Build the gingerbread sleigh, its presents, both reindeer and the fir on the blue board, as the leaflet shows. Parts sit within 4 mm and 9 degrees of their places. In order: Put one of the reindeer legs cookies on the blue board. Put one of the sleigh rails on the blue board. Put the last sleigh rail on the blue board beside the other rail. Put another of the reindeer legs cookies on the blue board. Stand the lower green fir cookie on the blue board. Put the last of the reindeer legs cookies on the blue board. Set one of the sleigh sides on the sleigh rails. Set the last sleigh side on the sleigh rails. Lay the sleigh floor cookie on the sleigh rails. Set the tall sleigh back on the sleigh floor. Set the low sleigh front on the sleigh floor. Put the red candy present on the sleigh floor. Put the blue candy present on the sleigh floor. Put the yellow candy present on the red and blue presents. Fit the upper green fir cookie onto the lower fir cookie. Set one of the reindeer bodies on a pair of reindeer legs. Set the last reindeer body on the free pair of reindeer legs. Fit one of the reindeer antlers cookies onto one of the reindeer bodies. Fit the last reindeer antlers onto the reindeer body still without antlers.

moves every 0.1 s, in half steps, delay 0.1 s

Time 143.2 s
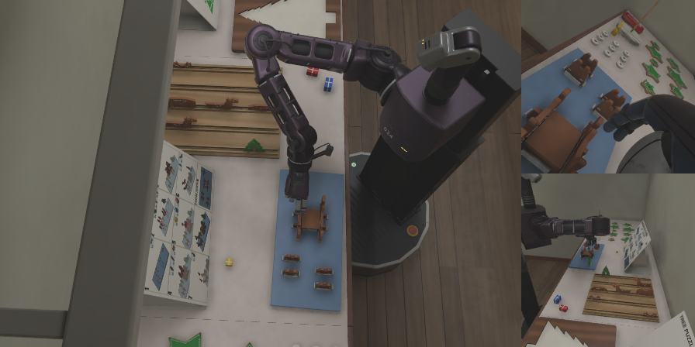C568 R522843372500600497492497400071t513498605i520581605m505581605r492534555l482532549e498773453

R438548574e533550596
R454558556e524542561
R474556533e512526526
R490536515
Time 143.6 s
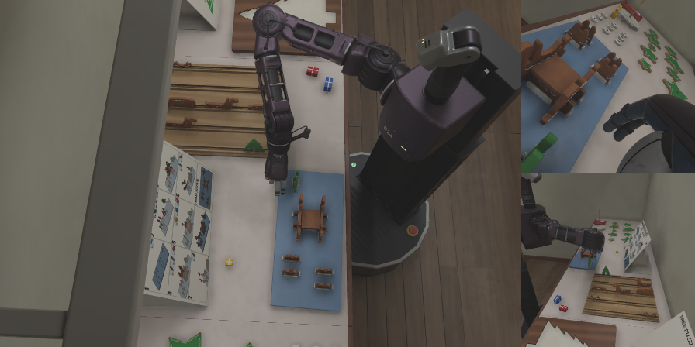C568 R510851388500600497493497400071t513498605i520581605m505581605r492534555l482532549e504781473

hold
hold
hold
R501500498
B501499500
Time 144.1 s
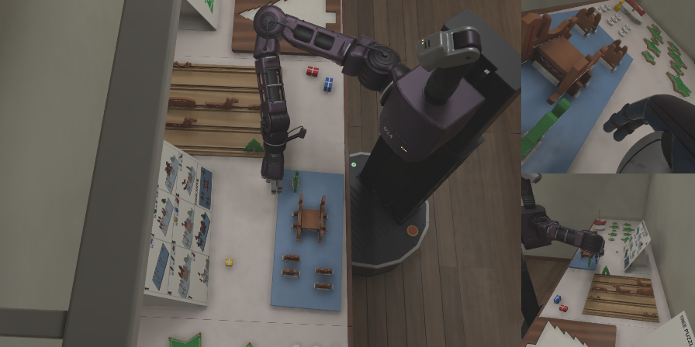C568 R508856390500600498493498400071t513498605i520581605m505581605r492534555l482532549e504783473

B509493500
B520483500
B531474500
B535471500
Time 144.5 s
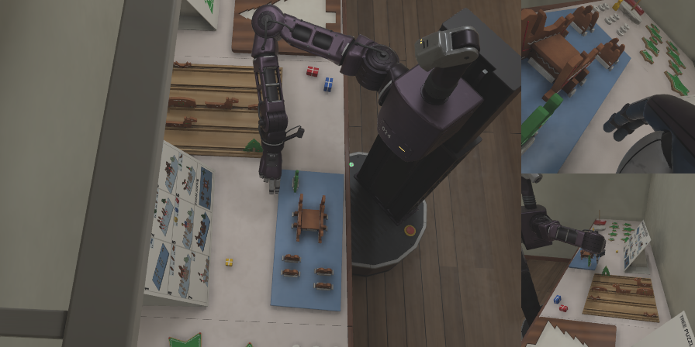C568 R505856390499600498493498400071t513498605i520581605m505581605r492534555l482532549e500783474

B530475500
B518484500
hold
hold
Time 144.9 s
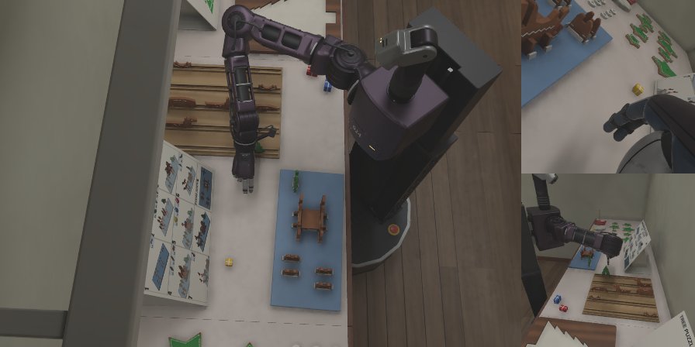C568 R487857391501600498493498400071t513498605i520581605m505581605r492534555l482532549e484783475

hold
hold
hold
hold
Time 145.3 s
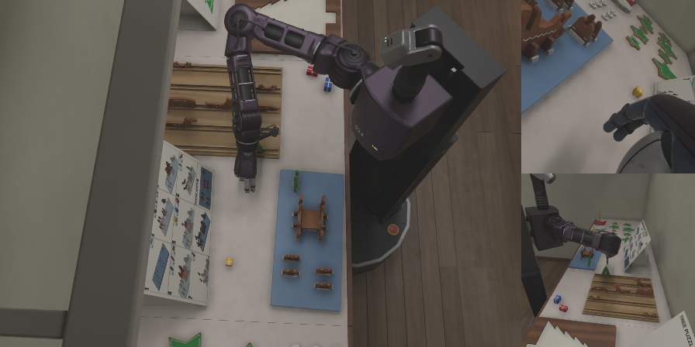C568 R489856391500600498493498400071t513498605i520581605m505581605r492534555l482532549e484783475

hold
hold
R484498521t500511500i500488500m500488500e515504526
R466494545t500512500e530508550
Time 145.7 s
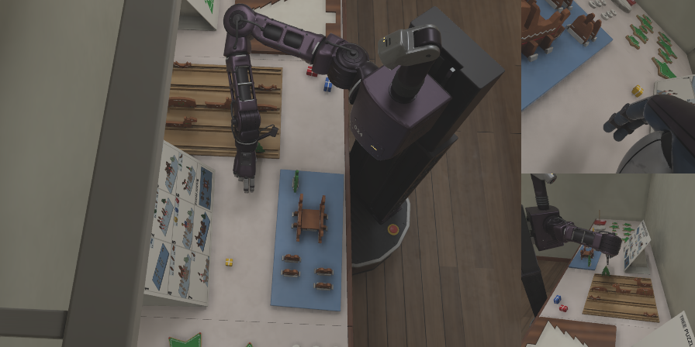C568 R488856391500600498493498400071t513498605i520581605m505581605r492534555l482532549e484783475

R449492570500498500500t500511500i500489500m500488500e541506565
R442490579t500510500i500489500m500488500
R436486582t500510500i500488500m500488500
R436484582502498501500t500510500i499488500m500488500
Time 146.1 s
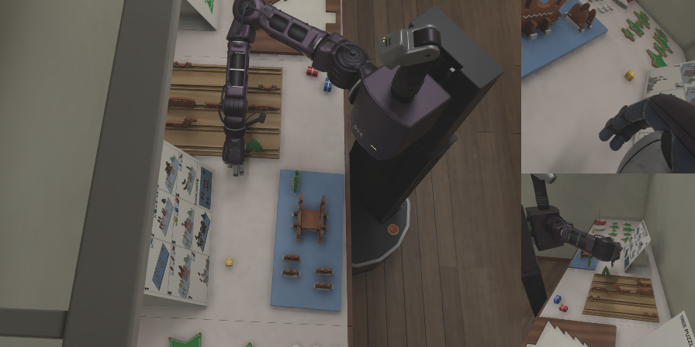C568 R479855404500600498493498400044t513510605i520567606m505567605r492534555l482532549e492784487

R435486581t500510500i499494500m500494500
R434488578t500504500i500496500m500496500
R434488578503498500500t500504500
R436488579t500503499i500497499m500497499l500501500
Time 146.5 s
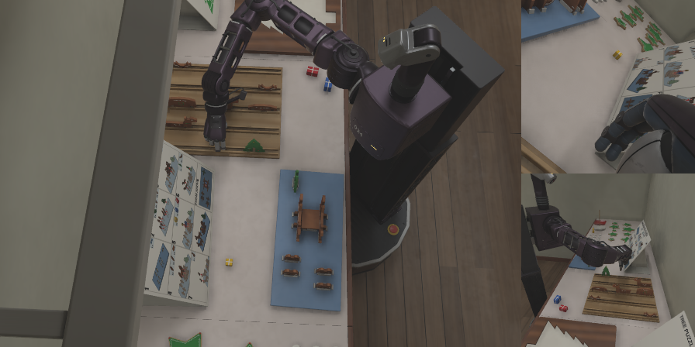C568 R465852421500600498494498400022t513521605i520557606m505556606r492534555l482532549e499785495

R436488577502498501500t501509498i499495499m500495499r500500499l500501499
R434488575502498501500t500501500i499500500m500500499r500500501l500500501
R434488578i500501500m500502500l500500501
R436490579502498501500r500500501
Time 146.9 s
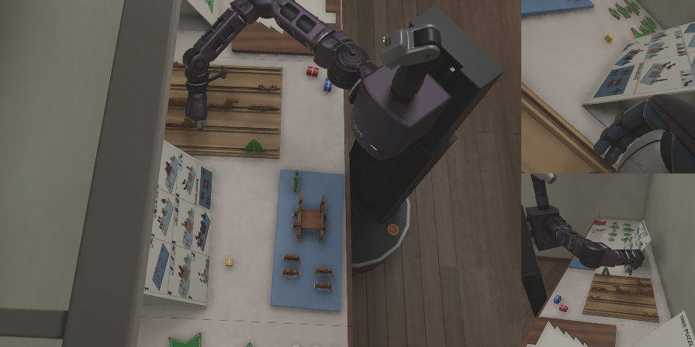C568 R451850437500600499496499400013t513527604i519552605m505552605r492534555l482533549e501785496

R435494581502498501500m500501501
R436498577502498501500
R446508562
R462514544e466502463
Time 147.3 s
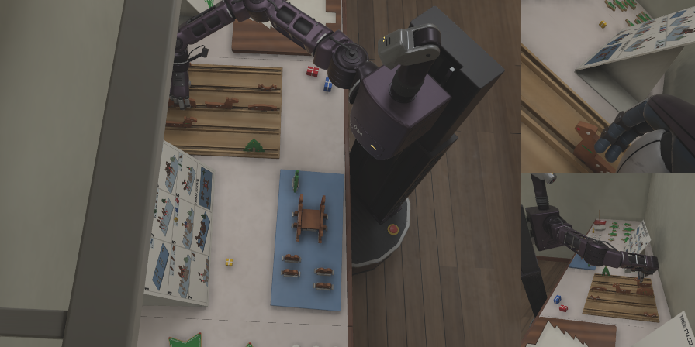C568 R437848454500600498497498400018t513524605i520555605m505555605r492534556l482533550e496785492

R480510523
hold
hold
R504500498
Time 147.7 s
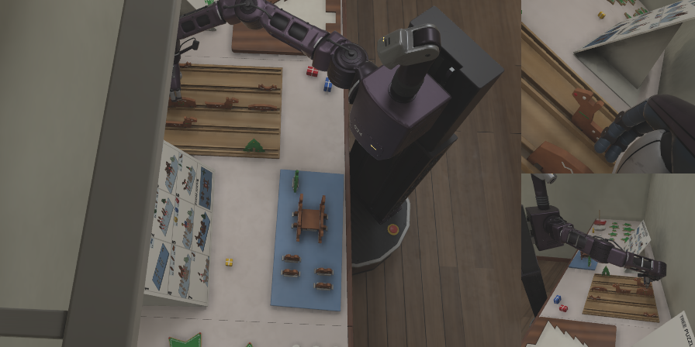C568 R432850460499600499497499400018t513524605i520555605m505555605r492534556l482533550e492785487

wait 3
R503498497
hold
hold
R504500498
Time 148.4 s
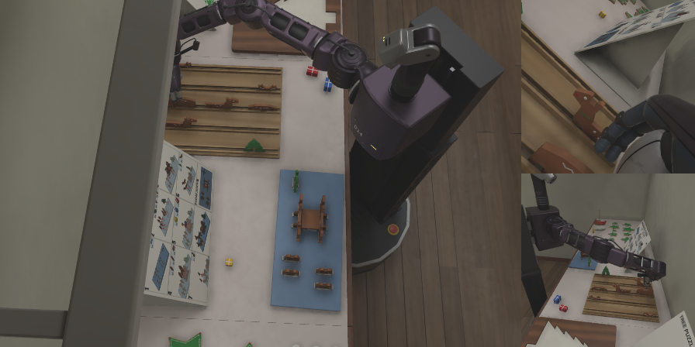C568 R432850460499600499497499400018t513524605i520555605m505555605r492534556l482533550e492785487

hold
R504508498
R501524498
R500534497
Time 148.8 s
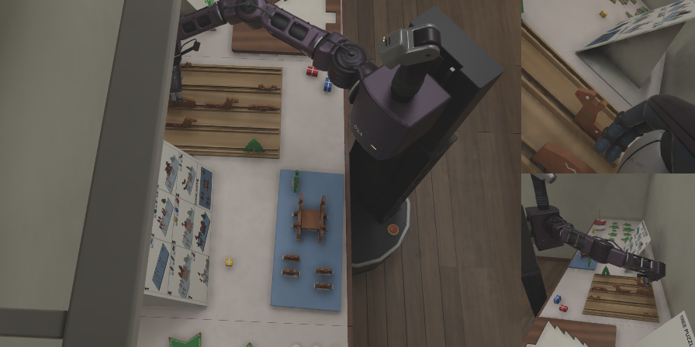C568 R433852460499600499497499400018t513524605i520555605m505555605r492534556l482533550e492785487

R501534498
R502524501
R503512500
hold
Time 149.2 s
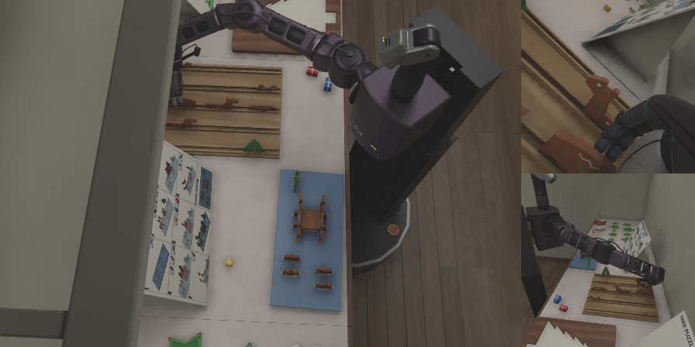C568 R432858460499600499497499400018t513524605i520555605m505555605r492534556l482533550e491788485

hold
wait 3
R501496498
hold
hold
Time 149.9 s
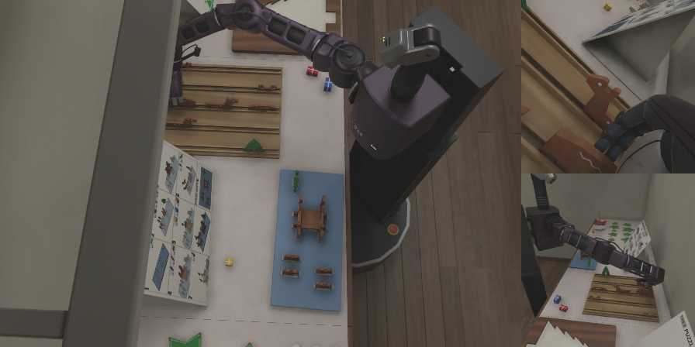C568 R432858460499600499497499400018t513524605i520555605m505555605r492534556l482533550e491788484

hold
Rt500506500i500496501m500495500
hold
Rt500506500i500495500m500494500
Rt500503499m500498499
Rt500508497i499495498m500496498r500500498l500500499
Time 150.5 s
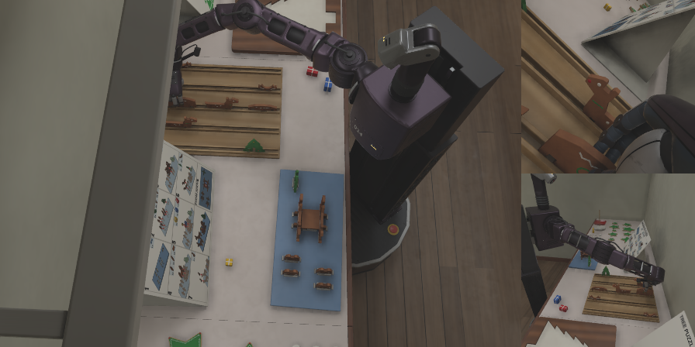C568 R432858460499600499497499400009t513529605i520551606m505550606r492534556l482533550e490788484

Rt500504499i500498499m500498499r500500499
Rt501509497i499495498m500495498r500500498l500500498
Rt502515495i499492498m499492497r500500498l501500498
R501490498t502516493i499492497
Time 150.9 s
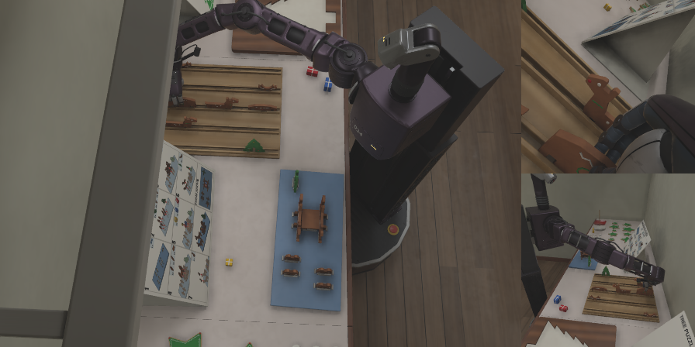C568 R432858460499600499497499400005t513531604i520549605m505549605r492534555l482533549e490788484

R503478500t502516494r500500498l501500498
R503464500r500500498l500500498
R503450500t501514495r500500498
R504456498r499500498l500500498
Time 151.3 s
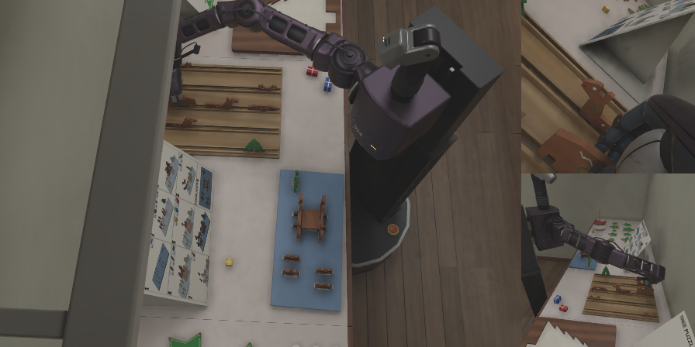C568 R432854460499600499497499400003t513532604i520548605m505548605r492534552l483533547e491786486

R503476500t501513495i498493498r499500498
Rr500500498l500501498
R501498498t501512495i499494498m500494497r500501498
Rt501512496r500501498
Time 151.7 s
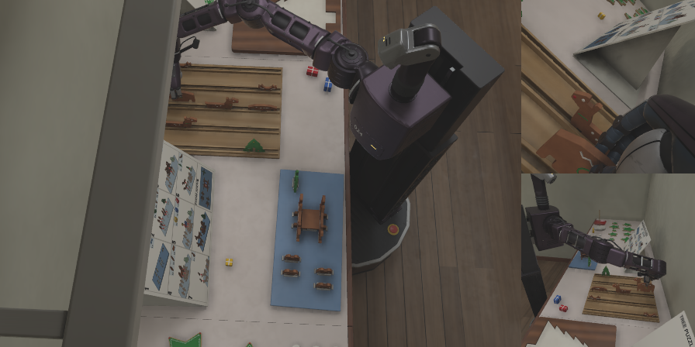C568 R432849461499600499497499400003t513532604i519548605m505548605r492534550l482533545e493785488

R509488489500498500500t501510497m500495498l500501499
R521474473i499495498r500501499
R534460452500496500500r500501499
R545454436500494500500t501510497i499496499
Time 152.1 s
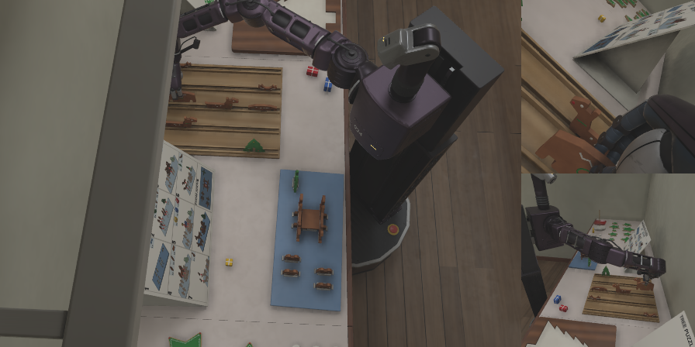C568 R434847458499600499498499400003t513531604i520548605m505548605r492535548l482534543e494784489

R552458426500494500500t501508497m500496498
R556464421498494499500i499496499
R558472418498494499500t501506498i499496499
R561482415498492499500i500497499m500497499
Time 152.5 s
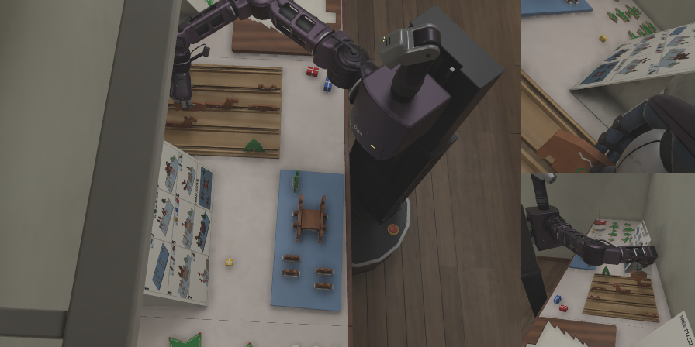C568 R443838444499600499502499400004t513531604i520548605m505548605r492536547l482535543e499783495

R556490421498494499500
R547496434498494499500t500507498
R532500457t500506498
R517500480
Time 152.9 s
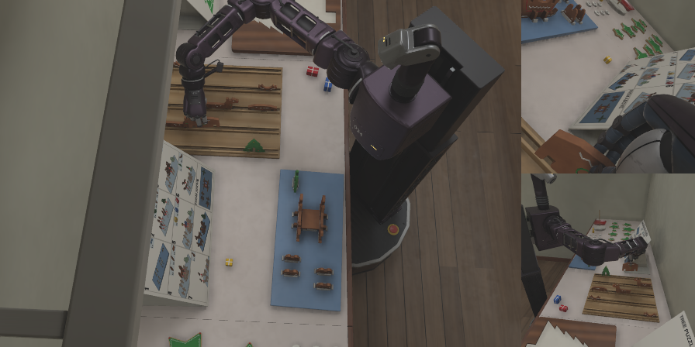C568 R454836429500600499506499400004t513531604i520548605m505548605r492536547l482535543e499783495

hold
Rt500505498r500500501l500500501
hold
Rt500506498
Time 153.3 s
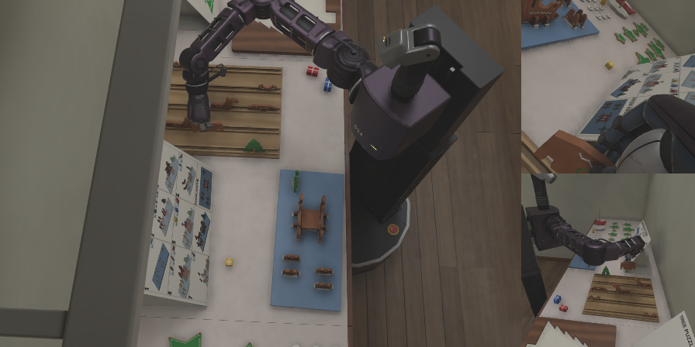C568 R456836426500600499507499400004t513531604i520548605m505548605r492536548l482535543e499783495

Rt501509498i499497499m500496498
R500500497t501511496i499496498m500495497r500500499l500500499
Ri499495498
Rt501510497r500501499
R501500498
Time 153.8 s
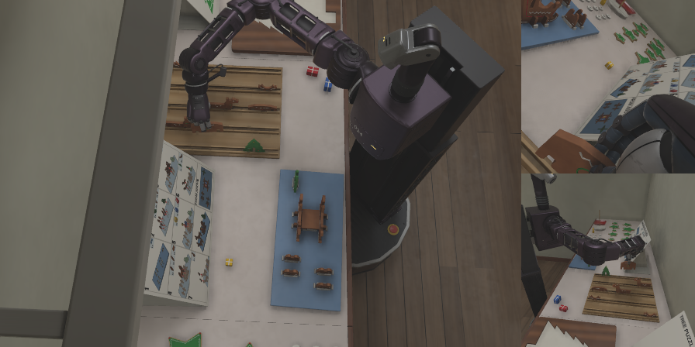C568 R456836426500600499507499400003t513532604i520548605m506548605r492536548l481535543e499783494

Rt501513496i499493498m499493497
B499501499
Rt501511496i499494498m499494498 B494505491
Rt501509497i499496498m500495498 B485514475
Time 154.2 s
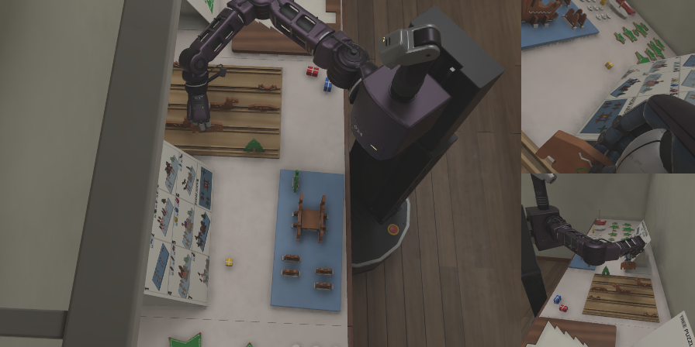C568 R456836426500600499507499400003t513532604i520548605m505548605r492536547l481535543e499783494

Rt501506498i499497499m500496499 B474524457
Rt501505498i499498499m500497498r500499500l501500501 B466534443
Rt501504499m499497499r500499501 B460539434
Rt500504499m499498499r500499502l501499502 B459540432
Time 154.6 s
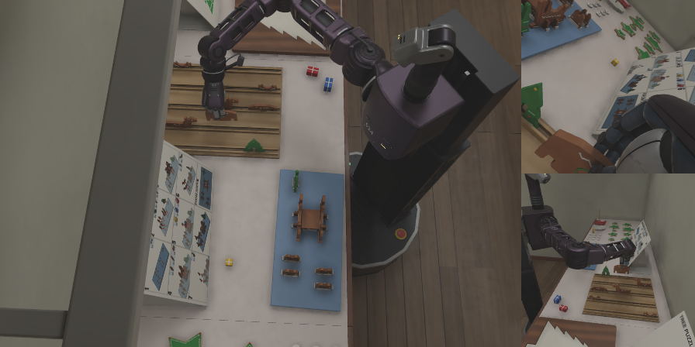C568 R470836439500600499496499400004t513531604i520548605m506548605r492536547l482535543e521783502

Rt500506498m500497499r500499502 B461538434
Rt501508497i499497499l500500501 B467533443
Rr499500500 B475525457
Ri499496499m500496498r500501499l500501499 B484515474
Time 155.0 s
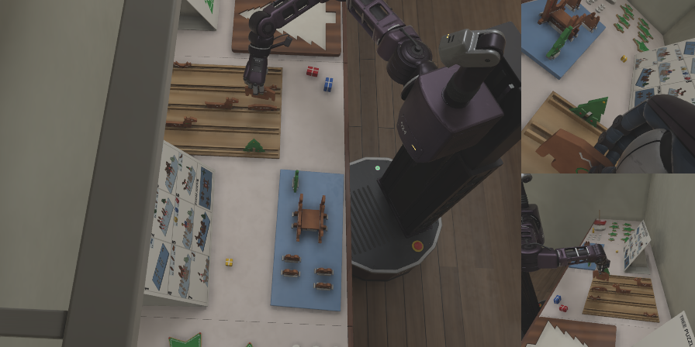C568 R499836457499600498478498402004t513531604i520548605m506548605r492535550l482534545e559783510

Rt501510497i499495499m499495498r500501498
Rt501511496i499494498m499494497
Rl500500499
Rt500510497m500495498
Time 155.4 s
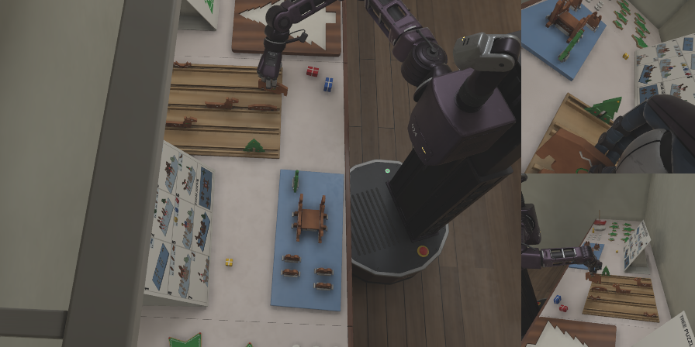C568 R506836461499600499473498404004t513531604i519548605m505547605r492536548l482535544e569783510

Rt500509497i500495498r500501499
Rm500496498
Ri500496499
R500500500t501508498i499497499
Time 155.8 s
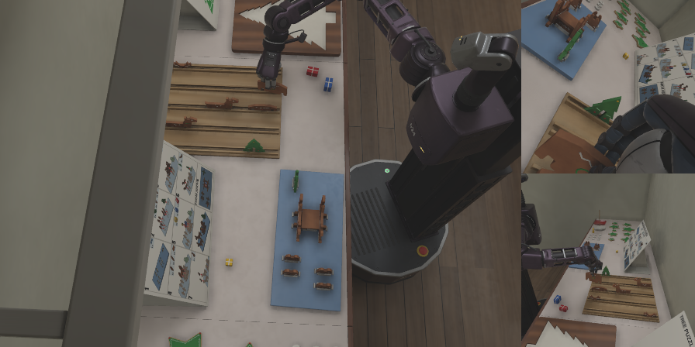C568 R506836460499600499474499404004t513531604i520548605m506547605r492536547l482535543e569783510

hold
Rt500507498m499496498
R502498494t500506498m499497499r500499501
R508498473500498500500t500505498i500497499l500500501
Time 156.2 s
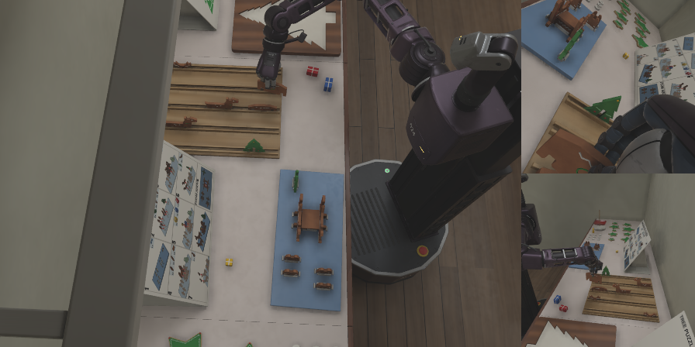C568 R506836460499600499474499404004t513531604i520548605m506547605r492537547l482535543e569783510

R517498444500496500500i500498499m500498499r500499502
R525496413500494500500l501500502
R528492395500494500500t501507498i499497499m500497498
R533492386498492499500t501510497i499495499m500495498l501500500
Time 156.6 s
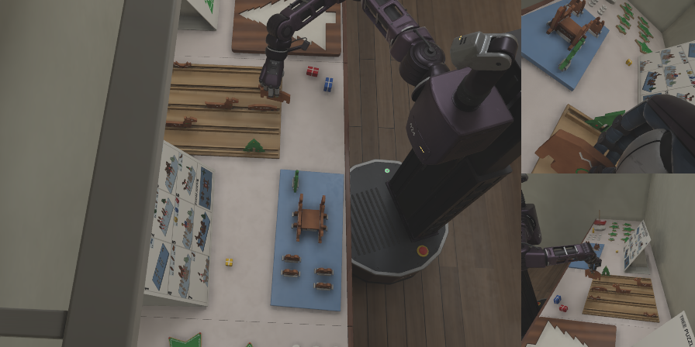C568 R509836451500600499476499403004t513531604i520548605m505548605r492535549l482535544e566782509

R536492386497492500500t501513496i499494498m500494497r499500499l500500499
R536492388497492500500r499501498l500500498e451488465
R534492391499492502500t501511496e445484460
R534492391500492500500t500509497i499496499m499495498e438482449
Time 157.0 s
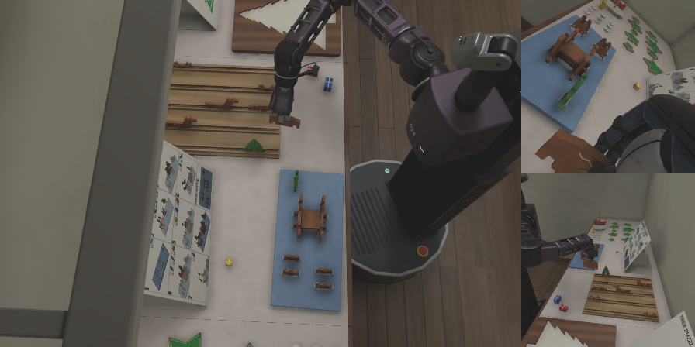C568 R515834428500600498481498402003t513532604i520548605m506548605r491536548l482535544e557781503

R535492390498492499500t500507498i499497499m499496498e438482443
R535490390497494500500t500506498e437484432
R536492388497494500500t500505499i499497499m500497499r500499501l500500501
R536494388497492500500
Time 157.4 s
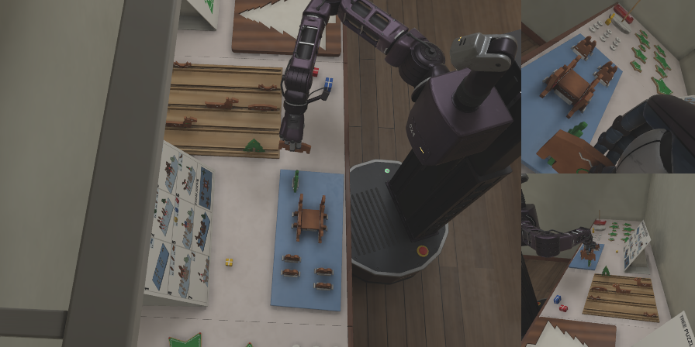C568 R522833405500600498486498401004t513531604i520548605m505548605r491536548l482535543e543777491

R536496388500492500500i500498499m500498499r500499502
R535496390500492500500t500504499l500499501
R534500394497492500500t500503499i500499500r500500502l501499502e458494402
R527508415497494500500m500498499
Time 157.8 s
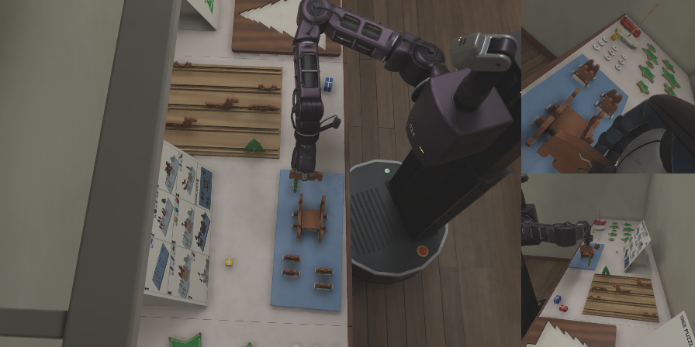C568 R529832383500600498492498400005t513531605i520548605m505548605r491535549l482534544e531775472

R520514438t500502499m500499500r500499502l501500502
R512512465r500499502l500500502
Rr500499502
R501500498
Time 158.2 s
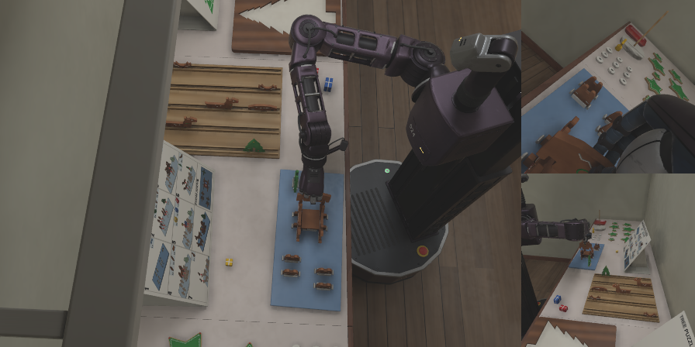C568 R533834369501600497495497400005t513530605i520548606m506548605r491534551l482534547e526776458

Rt500504499
R501500498m500498499
R501502498499502502500t501505499i500498499
R500506497499506502500m500497499r500500499
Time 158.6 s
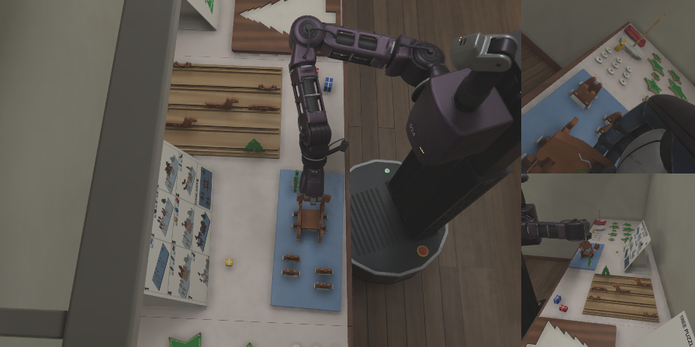C568 R533834369500600496495496400005t513530605i520548606m506548605r491534553l482533548e526776458

R500514497t500504499
R501524496
R503528497t500503499m499498499
R503530497i500499500r500500501
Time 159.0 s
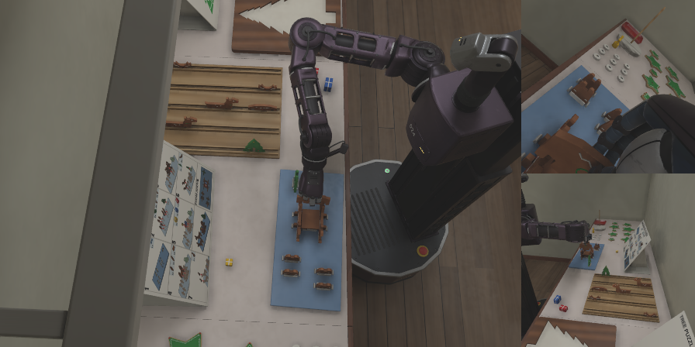C568 R533837368500600496492496400005t513530605i520548605m506548605r491534552l482533548e526778458

R501530498500500500500t500502499m500499499
R503530500t500503499
R503528500t500504499m500498499
R501526498t501506498i499497499m500497499
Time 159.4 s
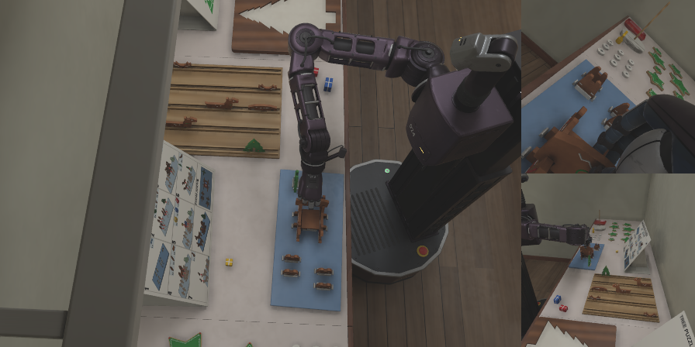C568 R533843368500600496492496400005t513530604i520548606m506548605r491534553l482534548e526783457

R500522497t501507498m499496499r500501498l500500499
R501518498l500500498
R501510498
Rr500500498
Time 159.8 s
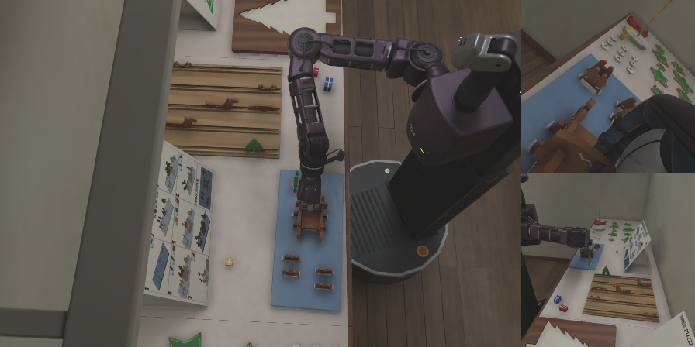C568 R533848368500600496492496400004t513531604i520548605m505548605r491535551l482534547e526786457

hold
Rt500505498m500497498r500500499
Rt500504499i500498499m500498499
Rt500502500i500499500m500499500
Rt500499500i500501500m500501500
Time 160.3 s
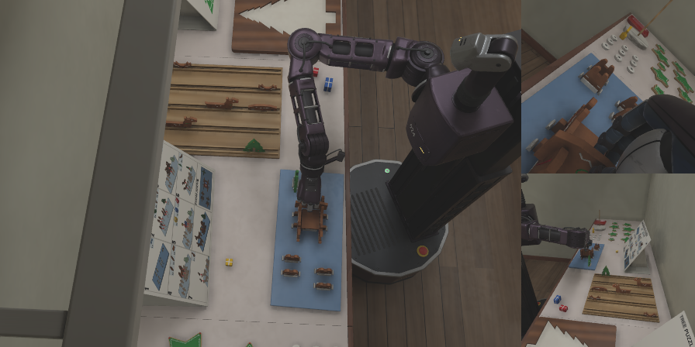C568 R533849368500600496492496400005t513530604i520548605m505548605r492535550l482533546e526787457

Rt500497500i500503500m500503500
Rt500495500i500505500m500505500
Rt500493500i500506500m500507500r500500502l500500501
Rt500496500m500505500r500499504l501499502
R504500498
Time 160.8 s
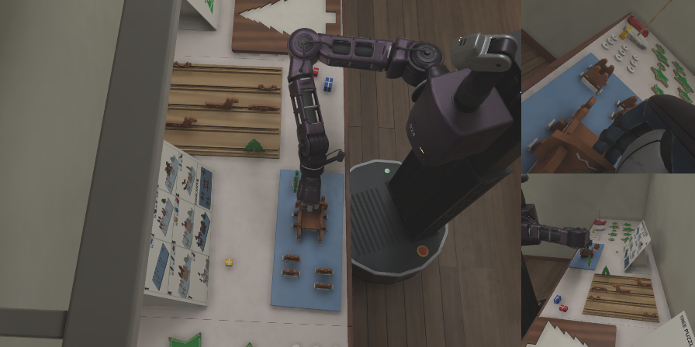C568 R533849368500600496492496400014t513526605i520553605m505553605r492535550l482533546e526787457

R504498498r500499504l501499502
R503478497r500500502e499476502
R502456501l500500501
R496456520r500500501l500500501
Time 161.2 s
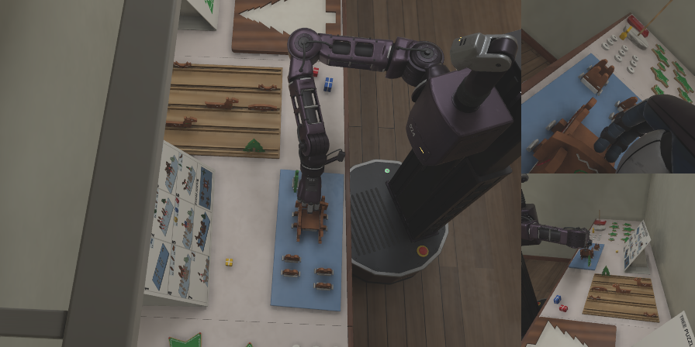C568 R533848368500600496492496400019t513524605i520555605m505555605r492533555l482532548e526785457

R487472545
R475488574500498500500l500500501
R467500593
R462508602503498500500
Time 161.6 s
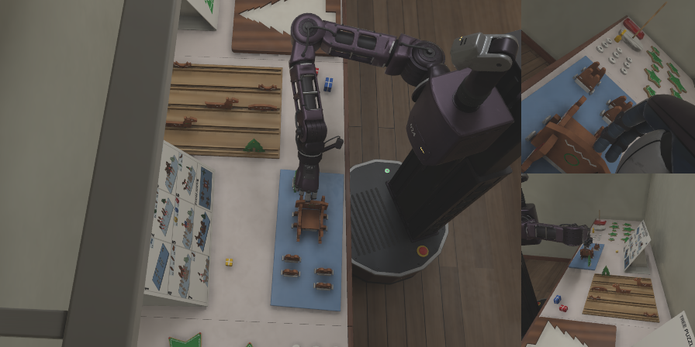C568 R530841377500600496492496400019t513524605i520555605m505555605r492533556l482532549e528780466

R462510602
R460510603503498500500
R460508606
R460510606502498501500
